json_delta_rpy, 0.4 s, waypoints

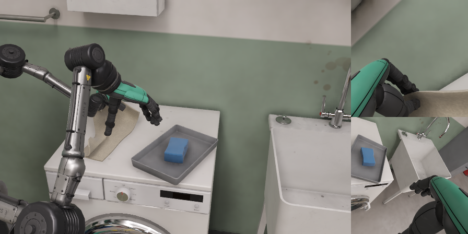R 444 -320 341, 0 1 -100, 100 0 0, 96, tips 15 -12 123, 21 106 124, 4 106 125, -13 107 122, -28 104 102. L 695 257 107, 52 48 -71, -52 -48 -71, 2, tips 17 -28 124, 24 -46 124, 6 -44 124, -10 -43 56, -22 -42 51. Camera 83 -991 788, 52 70 -49, 81 -58 3

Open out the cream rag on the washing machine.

{"right": {"position": {"x": -0.1, "y": 0.0, "z": 0.0}}, "left": {"position": {"x": -16.7, "y": -16.1, "z": -12.2}, "rotation": {"roll": -1.9, "pitch": 2.2, "yaw": -0.1}, "grip": 0.00, "thumb": {"thumb_x": 3.2, "thumb_y": -36.5, "thumb_z": -15.9}, "index": {"index_x": -6.8, "index_y": 16.4, "index_z": -8.6}, "middle": {"middle_x": -2.8, "middle_y": 14.3, "middle_z": -10.0}, "ring": {"ring_x": -0.1, "ring_y": -0.3, "ring_z": -0.1}, "little": {"little_x": 0.7, "little_y": 0.8, "little_z": 0.6}}}
